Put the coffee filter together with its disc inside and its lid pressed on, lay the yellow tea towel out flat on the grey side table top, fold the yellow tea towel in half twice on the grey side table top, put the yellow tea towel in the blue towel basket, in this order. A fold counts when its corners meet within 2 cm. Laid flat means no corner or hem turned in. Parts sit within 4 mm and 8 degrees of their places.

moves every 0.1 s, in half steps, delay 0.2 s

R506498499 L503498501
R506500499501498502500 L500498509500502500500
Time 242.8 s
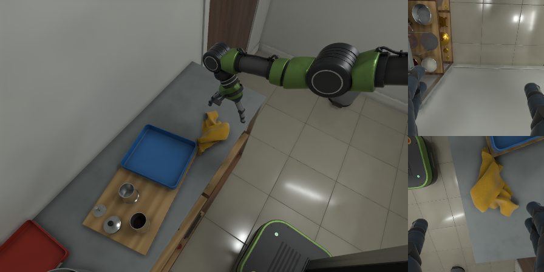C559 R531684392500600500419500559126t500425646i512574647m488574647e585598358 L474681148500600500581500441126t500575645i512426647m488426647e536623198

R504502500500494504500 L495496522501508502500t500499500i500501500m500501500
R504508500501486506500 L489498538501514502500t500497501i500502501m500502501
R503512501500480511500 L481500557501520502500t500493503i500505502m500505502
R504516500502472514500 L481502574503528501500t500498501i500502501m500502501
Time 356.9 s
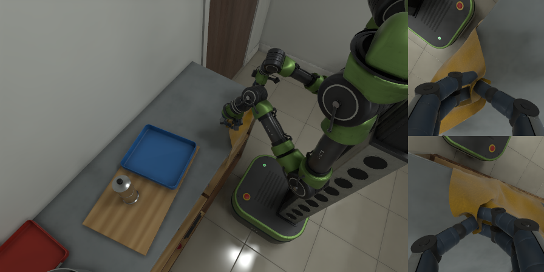C559 R567718442481595475493473404000t500495641i512508645m488506644e659685426 L538718398507599513400508495000t500505642i512493644m488492645e596684321

R454520529 L452520530501498502500
R455520531501506502500 L451518528501498502500
R454518529 L451516528503498501500
R453518528501506502500 L451516528503498501500
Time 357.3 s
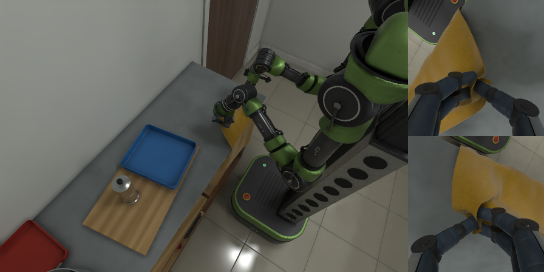C559 R559722447480595476490474404000t500495641i512508645m488506644e651686427 L530722404507599514400508494000t500505642i512493644m488492645e592685328

R453516528501506502500 L453516528
R452516530501506502500 L451514528501498502500
R452514530501506502500 L451514528501496502500
R451512533501506502500 L452512530
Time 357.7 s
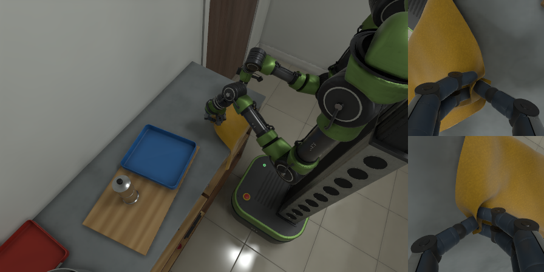C559 R550725453479595477487473404000t500495641i512508645m488506644e643686429 L521725409507599514401508493000t500505642i512493644m488492645e588686335

R453512532501506502500 L452514530503498503500
R455514531501506502500 L453514532
R455514531501506502500 L454516529503498501500
R453514532501506502500 L456514529
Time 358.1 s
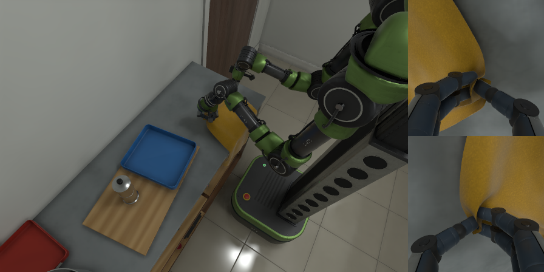C559 R542728458477595477484473405000t500495641i512508645m488506644e635685431 L513728414506599515401507492000t500505642i512493644m488492645e582685341

R453512532501506502500 L455512531501498502500
R450510531501506502500 L453510532501498502500
R453510532501506502500 L453510532503498501500
R456512533501506502500 L452512530503498501500
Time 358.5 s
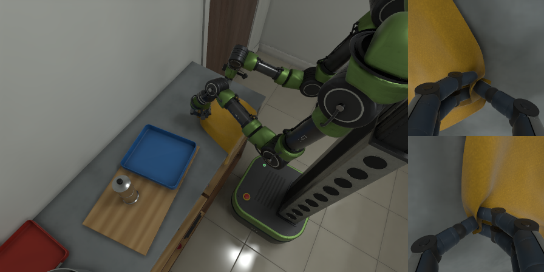C559 R533731464476594478481473406000t500495641i512508645m488506644e627683434 L505730420505599516401507491000t500505642i512493644m488492645e577684347

R456512533501506502500 L450512529
R454510534 L447512528501498502500
R451508533503504501500 L447510528501498502500
R450510531503504501500 L450508529
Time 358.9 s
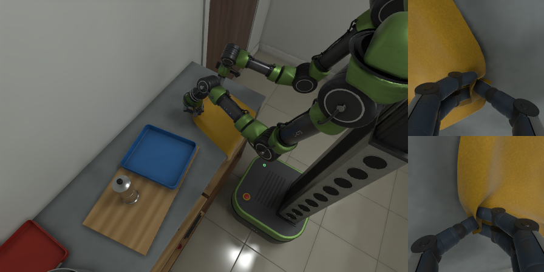C559 R525733470474594479478473406000t500495641i512508645m488506644e619681437 L496733425505598517401507490000t500505642i512493644m488492645e570682354

R450510531501506502500 L451506528503498501500
R451508533 L451504528
R454506534500504500500 L451504527
R456506533500504500500 L452504526501498502500
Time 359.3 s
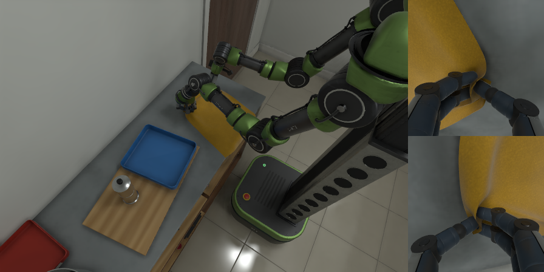C559 R516735475473594480475473407000t500495641i512508645m488506644e610677441 L487735431505598518401507490000t500505642i512493644m488491645e563679360

R457506530503504501500 L454506525
R461506526503504501500 L460506524501498502500
R472502517 L471504518
R485500511 L482502513
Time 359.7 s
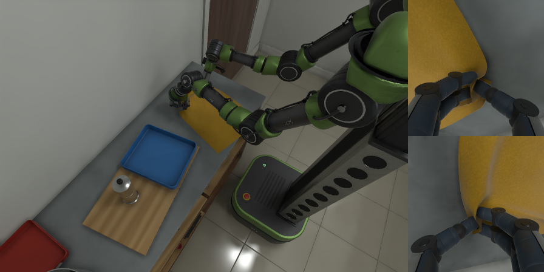C559 R508736481473594481473473407000t500495641i512508645m488506644e600672445 L479736436504598518401506489000t500505642i512493644m488491645e556675366

R494498505
hold
hold
hold
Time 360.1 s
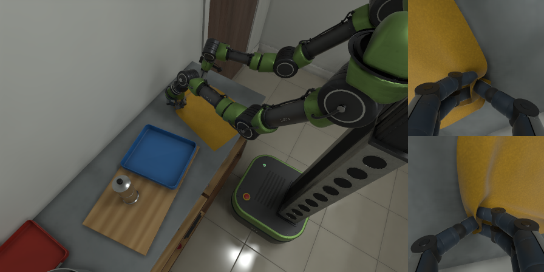C559 R504737483472594481472474408000t500495641i512508645m488506644e596669447 L475737438504598518401506488000t500505642i512493644m488491645e552672370

R499498498 L500498496
R496498495 L499498494
R486498493501500502500 L498500490
R478498490502500504500 L494500487
R472498491502500505500 L493498484
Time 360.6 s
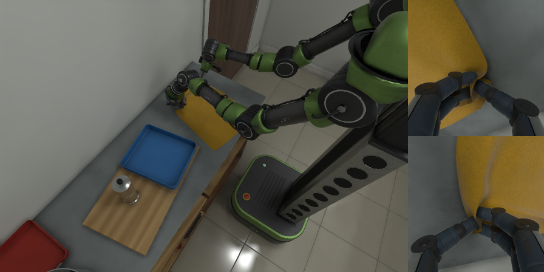C559 R504737483472594481472474408000t500495641i512508645m488506644e595668447 L475737438504598518401506488000t500505642i512493644m488491645e552672369

R471498493502500505500 L490496483
R469498494502500505500 L489496481
R467496495504500505500 L489496481
R468498492504500505500 L489498481
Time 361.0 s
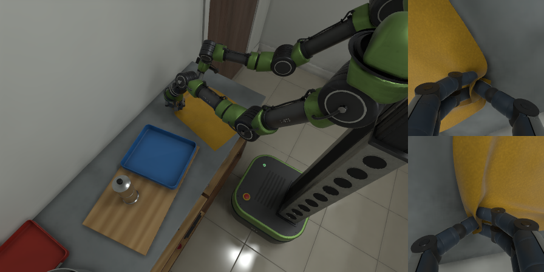C559 R499737481470594483473474407000t500495641i512508645m488506644e592666447 L473737435504598518401506488000t500505642i512493644m488492645e552672368

R467498491504500505500 L490498483
R467502491502500505500 L492500482
R466500489502500505500 L491500480
R469502490502500505500 L493500479
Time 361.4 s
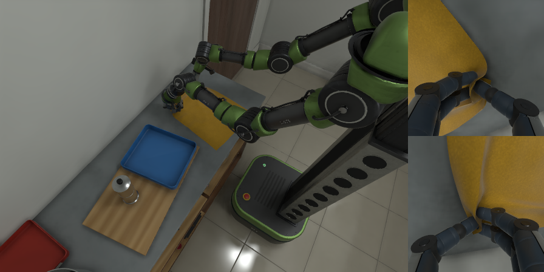C559 R493737480467593485474475407000t500495641i512508644m488506644e588663447 L471737432504598518401506488000t500505642i512493644m488492645e552672367

R471500489504500505500 L494498481
R479500492 L498498486
R486498493 L498498490
R495498498501500502500
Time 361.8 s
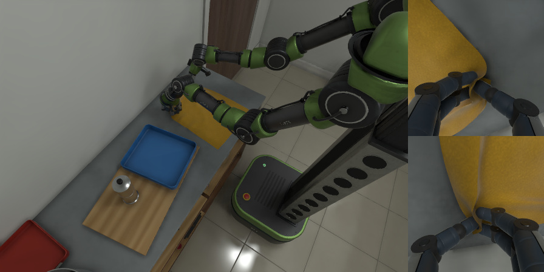C559 R487738479465593486475476406000t500495641i512508644m488506644e583658447 L470737429504598518401506488000t500505642i512493644m488492645e551673365

L501498497
hold
hold
R504498498
hold
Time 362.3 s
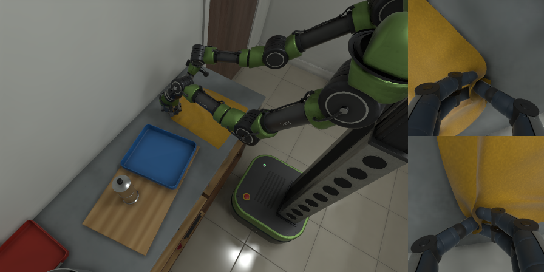C559 R485738478464592487475477406000t500495641i512508644m488506644e581656447 L469737428504598518401506488000t500505642i512493644m488492645e551673365

hold
hold
R506496499 L504496498
hold
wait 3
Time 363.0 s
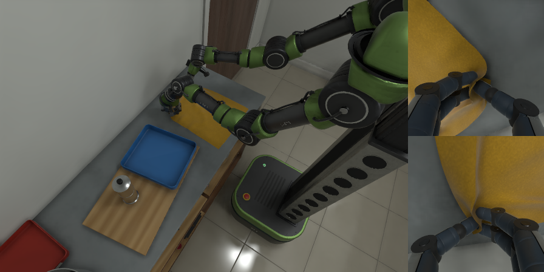C559 R486738478464592487475477406000t500495641i512508644m488506644e581657446 L470737428504598518401506488000t500505642i512493644m488492645e552673365

R502500499 L502506499
R502504499 L502512499
R502506499 L500514500
R504508498i500484493 L500512500
R506504499t500510495i500489495m500491496 L501508502t500489494i500510496m500512495
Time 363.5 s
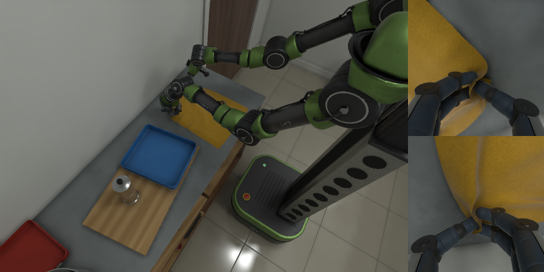C559 R485738478464592487475477406000t500495641i512508644m488506644e581657446 L470738428504598518401506488000t500505642i512493644m488492645e552673365

R510500498t500497502i500501500m500502501 Lt500502500i500499500m500501499
R513498499t500487504i500509501m500511502 L501500502t500513504i500490502m500491502
R510496502t500486504i500510502m500512502 L498498501t500515504i500488502m500489502
R508496503t500488503i500509502 L497498499i500489502
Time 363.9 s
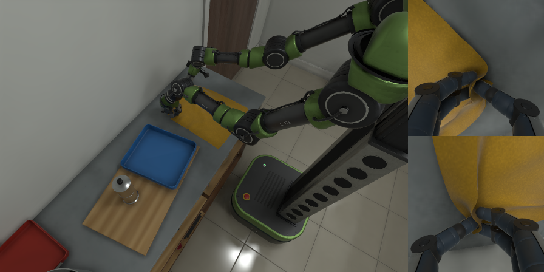C559 R486739478464592487475477406000t500494641i512509645m488507645e581657446 L470740428504598518401506488000t500505642i512493645m488492645e551673365

Rt500495501i500504501m500504501 Lt500505501i500495501m500496501
Lm500499500
hold
Rt500501500
